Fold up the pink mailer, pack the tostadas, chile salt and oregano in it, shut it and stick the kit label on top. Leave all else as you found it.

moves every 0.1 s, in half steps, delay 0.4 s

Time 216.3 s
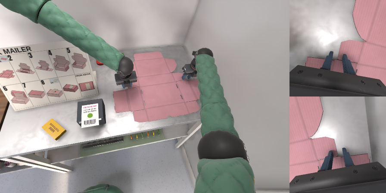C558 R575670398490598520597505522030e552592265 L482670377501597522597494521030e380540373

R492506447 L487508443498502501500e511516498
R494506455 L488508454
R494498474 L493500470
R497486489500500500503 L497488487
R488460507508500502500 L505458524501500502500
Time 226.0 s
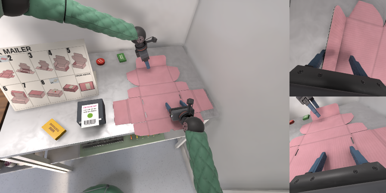C558 R548668349482551584598500521075e559637177 L512663421531595506520500402075e393551371

L501496496
L499494504
L499486504e514494501
L500470502
L501436496
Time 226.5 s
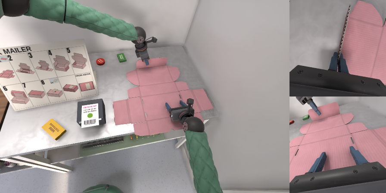C558 R548668349482551584598500520075e559637177 L513663420531595505519499402003e393552371

L501406488
L504384476504500501500e479440509
L506384465508500502500e484434508
L510386449514500503500e488432507
L511392437522500503500e492436506
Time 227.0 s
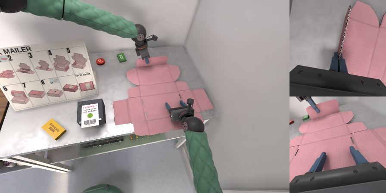C558 R548668349483551584598500520075e559637177 L513658419531595505519499402002e391548372

L514402425528500505500e503440505
L516410415532500506500e514442503
L518424408532502506500
L522432398534502506500
L521446396534502506500
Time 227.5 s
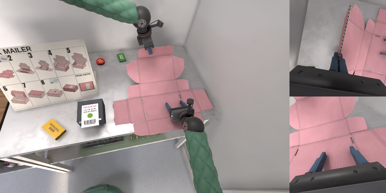C558 R548668349483551584598500520075e559636177 L515630408529595514520508402002e385530374

L523456388535502506500e570476498
L523468386535502506500e585482496
Re505496512 L524478382535502506500e601492491
L524490382534502506500e610506487
L524502382534502506500e622512482
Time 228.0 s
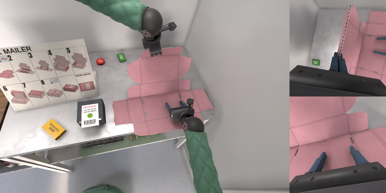C558 R548668349483551584598500520075e559637177 L519612384523588542518538409002e390518375

L523516386535502506500e634524473
L523528388534502506500e638534465
L522540390534504506500e643546452
L521548396532504506500e634556446
L520556400530504505500e628568438
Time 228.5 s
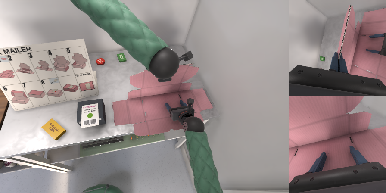C558 R548668349483551584598500520075e559637177 L525608355517571568515567427002e416516372

L515558413528504505500e612566436
L511556429523504506500
L509546447518504504500
L499510487e522506485
L491472529498504500500e482462516
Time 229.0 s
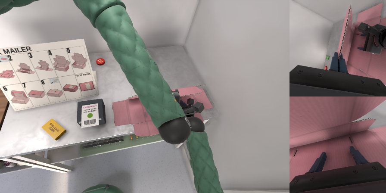C558 R549668349483551584598500520075e559636177 L530619328513547587511587451002e452528360

R492524498496498499500 L484444566486502497500e435432548
L480434590479502495500
L481434606472502495500
Re499500512 L482444609468502494500e371436559
L484458601468500494500e378452547
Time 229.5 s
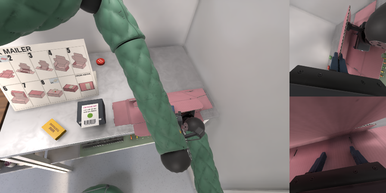C558 R549668349482551584598500520075e559637177 L532625320512536592508592462002e464534353

L488472585474500496500e399466533
Re495500513 L491482562482500498500
L497486538488500499528
L498492516
hold
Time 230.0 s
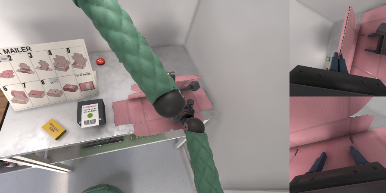C558 R548668349482550585598500521075e560636177 L527611345516557580512580441002e433516368

hold
hold
hold
hold
hold
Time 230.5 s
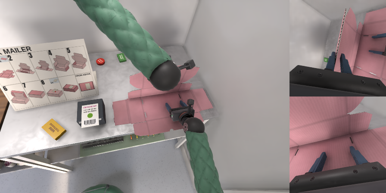C558 R548668349482550585598500521075e560636176 L525608355518565574513573433028e420513371

hold
L498500500
L496500501
L496500501
hold
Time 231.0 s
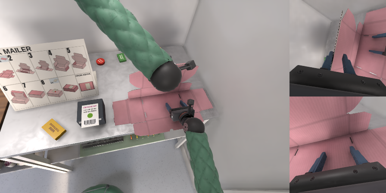C558 R549668349482550585598500521075e560636176 L525608355517565574513573433030e421513371

hold
hold
L493478480496498499515
L485462461493498496527e489486502
L475466449486498490500e474490506
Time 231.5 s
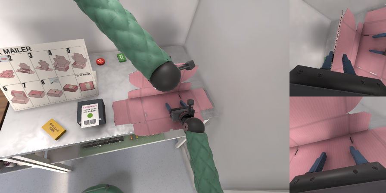C558 R549668349482550585598500521075e560636176 L525608355517565574513573433030e420514371

R495520495 L467488447475496484500
R498506483 L462522452463494475496
R500490465494502499494 L462560460456492471492
R493478443 L469578474452492476500e413572510
R483468424498502500490 L482582488451496490496
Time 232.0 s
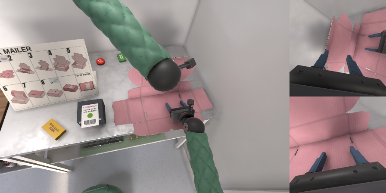C558 R549668349482550585598500521075e560637176 L523603349519568571516569430057e418512372

R474476410 L505584503452502511500
R470488402500500500496 L524590520454506528496
R471498405 L538594530457508535500e565524493
R477504408 L539594536459508535500
R489516411 L532596539466506529500
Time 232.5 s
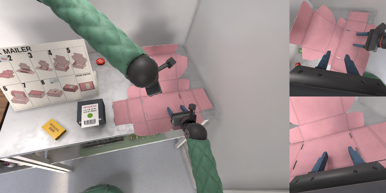C558 R548665339483552584598500520065e560636166 L516618341529585543531534411045e397526375

R500528416 L524598539476504521500
R503548437 L514598534487502509500e549564483
R500560465 L509596529
R496552501 L503588521500500500500
R494530525 L500572510
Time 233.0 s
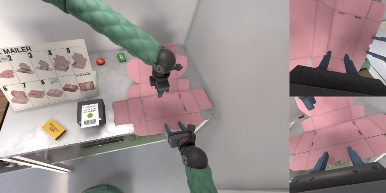C558 R542665314483552584598500520061e558635142 L523643349505600506521505402041e409534373

R492512523 L499542504
hold
hold
hold
L497498497
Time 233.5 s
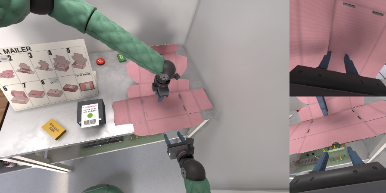C558 R543677308483552584598500520061e558634136 L527666355500600499520499402041e417549369

hold
R498498501
L496500501
hold
hold
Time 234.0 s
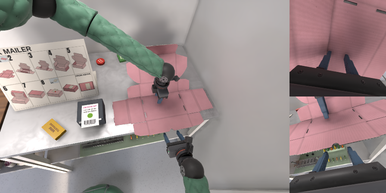C558 R542677309483552584598500520061e557634137 L527668355500600500519500402041e417550369

hold
R493492511 L496504499
R492486523500498500500 L494512499500498500500e512510495
R493474519 L494518499
R496460507 L497516497
R496446507e503504515 L497518497
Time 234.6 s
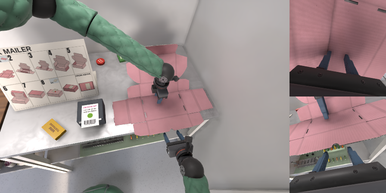C558 R542677309483552584598500520061e557634137 L526669356500600500520500402041e417550369

R496436518
R493436531498500500500 L497518497500500500500
R490442543496500499500
R489454553492500498500
R488464559488500497500
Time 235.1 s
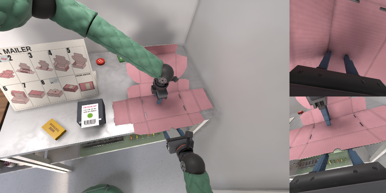C558 R541671312483552583598500520061e558634141 L526670356500600500520500402041e418551369

R487478565484500496500
R486494567482500496500
R486510560482500498500
R487518553482500498500
R490526543486500497500
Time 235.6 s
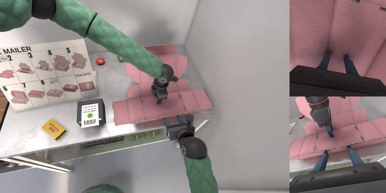C558 R539658323483558580598500520061e558637154 L526670356500600500520500402041e418551369

R493520531490500498500
R498480500492500498500
R499498498500500500500 L500498500
hold
hold
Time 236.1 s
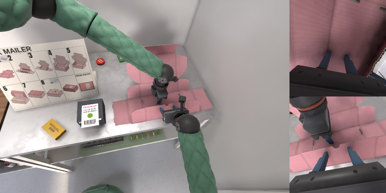C558 R536660337485569570598500521061e557638174 L526670356500600500520500402041e418551369

hold
hold
R501478488498500500500
R505456479494500499500
R512438468489494495500
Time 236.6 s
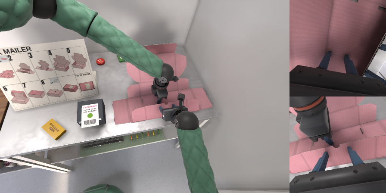C558 R536661338485571569598500521061e557638176 L526670356500600500520500402041e417550369

R519438463485486492500 L499498498
R535452473484466488500 L499492498
R548476489483446484500 L499486496500500498521
R560488498484436480500 L501486488503500486500
R565492501484432480500e575424557 L503488478506500475540
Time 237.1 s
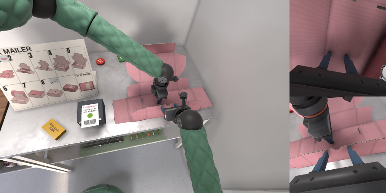C558 R537654334485574566598500522061e561636175 L526670356500600500520500402041e417550369

R564494501486430480500e561430564 L503492470506500466522
R561492502486428480500e551434570 L504494468506500466519
R559492502486430480500 L501498471506500468500
R561492502486432480500 L502496474505500472500
R561496502484434480500 L500500482502500482500
